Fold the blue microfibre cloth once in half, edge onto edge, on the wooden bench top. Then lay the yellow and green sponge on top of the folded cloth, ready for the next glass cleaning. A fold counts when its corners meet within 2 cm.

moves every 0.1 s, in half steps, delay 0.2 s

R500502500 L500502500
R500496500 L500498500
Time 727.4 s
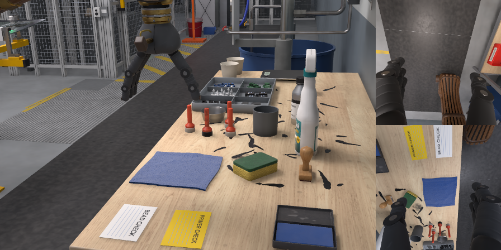C520 R487561474500600500403500524126t500425645i523574647m500574647r477574647e480489390 L320597581500600500597500476126t500576645i523426647m500426647r477426647e300567503

R500484500e498482499 L500486500e500482500
R498470499e501466498 L500468500e500466500
R499456497e498454499 L499454497e501454503
R499450497e498450499 L499450497e501454503
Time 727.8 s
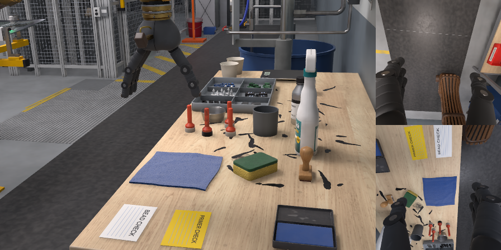C520 R487557474500600500403500524126t500425645i523574647m500574647r477574647e480485390 L320593581500600500597500476126t500576645i523426647m500426647r477426647e300564503

R500454500e498452499 L500454500e501454503
R500462500e498456499 L500460500e501456503
R500464500e500458500 L500462500e500458500
R500462500e500456500 L500462500e500458500
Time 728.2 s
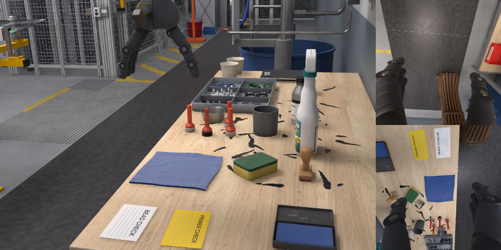C520 R487546474500600500403500524126t500425645i523574647m500574647r477574647e480476390 L320583581500600500597500476126t500576645i523426647m500426647r477426647e300554503

R498462499e500456500 L500462500e500458500
R499464497e500458500 L498464499e500458500
R499472497e503464499 L498472499e499460497
R500486500 L500486500e501474498
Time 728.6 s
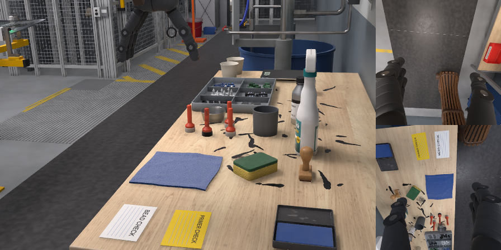C520 R487538474500600500403500524126t500425645i523574647m500574647r477574647e480467390 L320574581500600500597500476126t500576645i523426647m500426647r477426647e300545503

hold
hold
hold
hold
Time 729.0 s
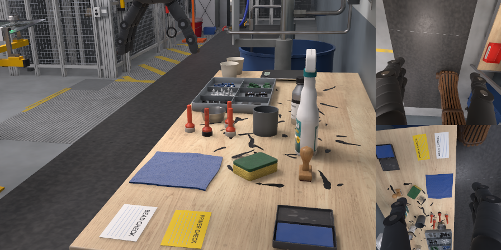C520 R487536474500600500403500524126t500425645i523574647m500574647r477574647e480464390 L320572581500600500597500476126t500576645i523426647m500426647r477426647e300542503

hold
Ri500503499r500503499
Ri500512495r500512495
Ri500518491r500518491
Ri500518490r500518490
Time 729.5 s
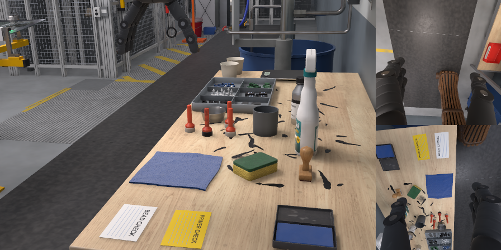C520 R487536474500600500403500524126t500425645i523577646m500574647r477577646e480464390 L320572581500600500597500476126t500576645i523426647m500426647r477426647e300542503

Ri500518487r500518487
Ri500513490r500513490
hold
hold
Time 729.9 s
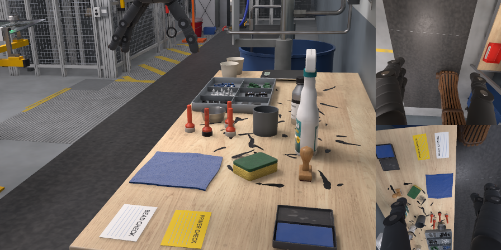C520 R487536474500600500403500524126t500424645i523596634m500574647r477596634e480464390 L320572581500600500597500476126t500576645i523426647m500426647r477426647e300542503

R515502501504506497500t500502500i500501499m500499500r500501499
R534502505508514498500t500510500m500490500
R552504505512522495500t500512500m500488500
R564508507514528494500t500511500m500489500 L501500498
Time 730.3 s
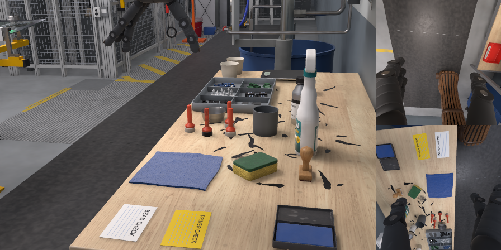C520 R489536475501600501404501527126t500425645i523602630m500573647r477602630e481468389 L320572581500600500597500476126t500576645i523426647m500426647r477426647e300542502

R570512506514532494500t500509499m500490499 L503502499
R568516505514532496500t500507499m500489499
R562520506514532496500t500506500m500489500
R559524504513534498500t500506500m500488500e507590499
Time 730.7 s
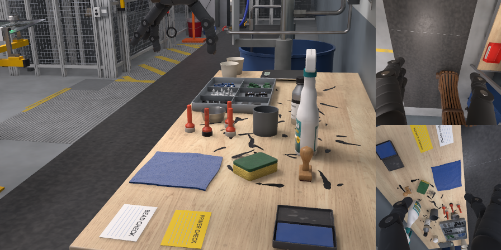C520 R503537477506599511412500547102t500439645i523602629m500558647r477602629e484482385 L320572581500600500597500476126t500576645i523426647m500426647r477426647e300542502

R554528504512534499500t500507500m500487500e504570502
R549532506510532499500t500508500m500488500e501562507 L498500499
R545536506509532500500t500509500m500488500
R541542508508534502500t500509500m500488500
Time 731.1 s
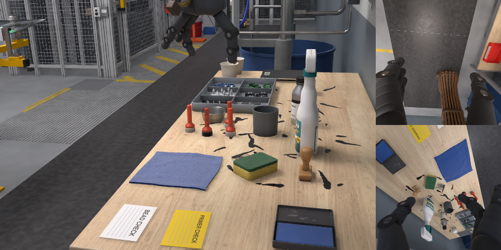C520 R516543478510598518426495568081t500445645i523602629m500543647r477602629e485499386 L320572581500600500597500476126t500576645i523426647m500426647r477426647e300542503

R538546509507534504500t500509500m500488500
R535550512507534504500t500509500m500488500
R527554512504534505500t500509500m500495500
R520560518503534506500t500510500m500495500
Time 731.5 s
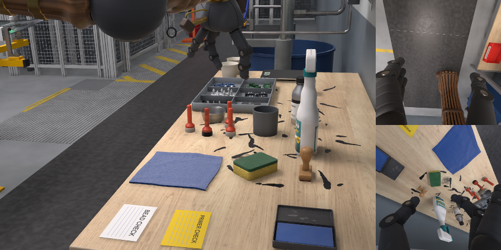C520 R525552480512597521446489583058t500454645i523602629m500530647r477602629e484514391 L320572581500600500597500476126t500576645i523426647m500426647r477426647e300542503

R513564523503534506500t500511500m500497500
R506568526502534508500t500512500
R495570531500534509500t500512500
R485574537497534510500t500506498i500499501m500490497r500499501 L500502500
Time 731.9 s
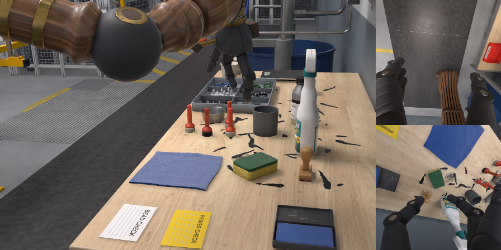C520 R529565484512597520470484594042t500465645i523602629m500524647r477602629e480529401 L320572581500600500597500476126t500576645i523426647m500426647r477426647e300543503

R474576545495534509500t500503499i500500499m500499500r500500499
R465576549494532511500t500506499i500499500m500494499r500499500
R454570555494528511500t500513497i500496503m500486495r500496503
R446566557493526510500t500500501i500501499m500502500r500501499
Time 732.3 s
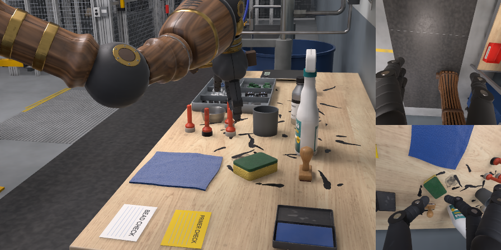C520 R525581493509598515496485599029t500473644i523601630m500519646r477601630e472541416 L320572581500600500597500476126t500576645i523426647m500426647r477426647e300542503

R440560556491522509500t500499501i500501500m500507502r500501500
R435554558489520508500i500503498r500503498
R430550558490518506500
R429546555491516504500
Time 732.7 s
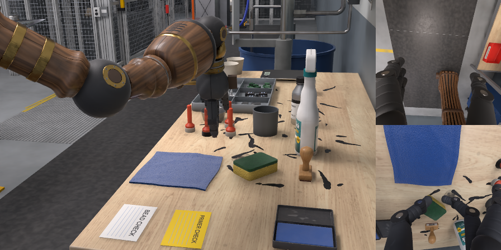C520 R513594505503600508516492598025t500476645i523602629m500519646r477602629e461548432 L320572581500600500597500476126t500576645i523426647m500426647r477426647e300542503

R442540544492510502500
R460532528495506502500
R478518511
L499500497
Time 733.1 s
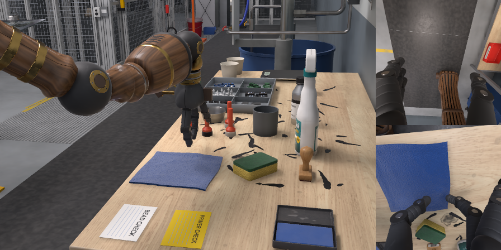C520 R499604515500600500526499597029t500476645i523603629m500522647r477603629e452550443 L320572581500600500597500475126t500576645i523426647m500426647r477426647e301542503

R499502502500500500500
R500502504
hold
L498502499
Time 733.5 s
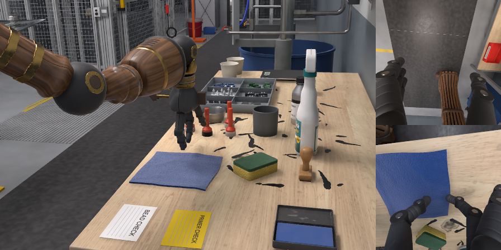C520 R497605517500600500527500596029t500476645i523603629m500522647r477603629e451550444 L320572581500600500597500476126t500576645i523426647m500426647r477426647e300542503

hold
R501502494 L501500498
R502510496
R504526497
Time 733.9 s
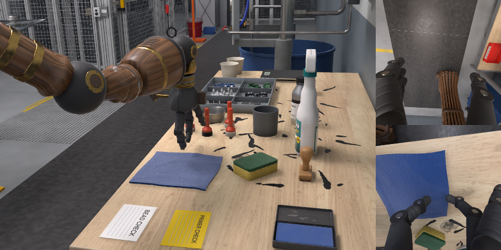C520 R497605517500600500527500596029t500476645i523603629m500522647r477603629e451550444 L320572581500600500597500476126t500576645i523426647m500426647r477426647e300542503

R505534498
R503530499
R500518500
hold
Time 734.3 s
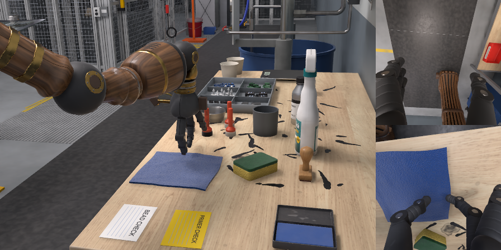C520 R498610516500600500527500596029t500476645i523603629m500522647r477603629e451550445 L320572581500600500597500476126t500576645i523426647m500426647r477426647e300542503

R501504498
hold
hold
hold
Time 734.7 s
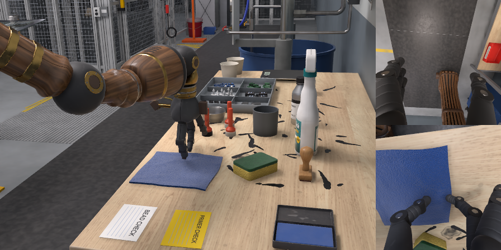C520 R498612516500600500527500596029t500476645i523603629m500522647r477603629e451551445 L320572581500600500597500476126t500576645i523426647m500426647r477426647e300542503

hold
R498506499
R498510499 L499500497
R498512499
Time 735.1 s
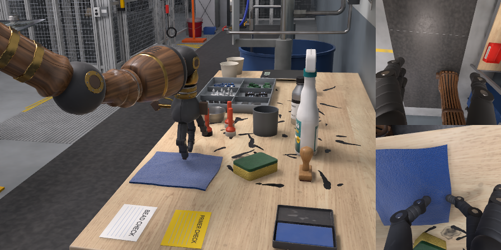C520 R498612517500600500527500596029t500476645i523603629m500522647r477603629e450551445 L320572581500600500597500476126t500576645i523426647m500426647r477426647e300542502

R500512500 L502502501
R503514499 L502504501
R502514501
R500502500m500501500
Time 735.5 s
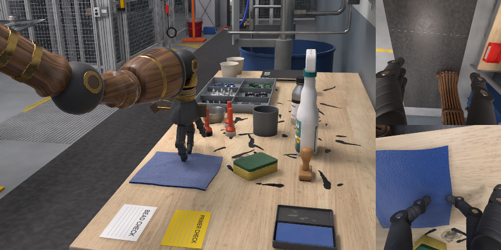C520 R498614516500600500527500596029t500476645i523603629m500522647r477603629e450551445 L320572581500600500597500476126t500576645i523426647m500426647r477426647e300542502

hold
hold
Rm500501500 L498502499
hold
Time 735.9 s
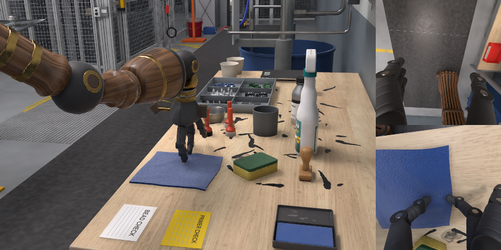C520 R498614516500600500527500596029t500475645i523603629m500522646r477603629e450551445 L320572581500600500597500475126t500576645i523426647m500426647r477426647e300542503

hold
Rt500502500m500500501 L500500500
R500504500t500505500m500496500
R500508500
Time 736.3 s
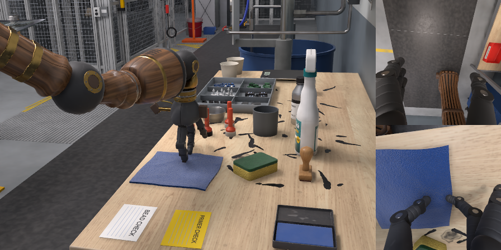C520 R498614516500600500527500596029t500475645i523603629m500522646r477603629e450551445 L320572581500600500597500476126t500576645i523426647m500426647r477426647e300543503

Rt500505500m500495500
R500508500t500505500m500495500
Rt500505500
R500510500t500505500m500495500
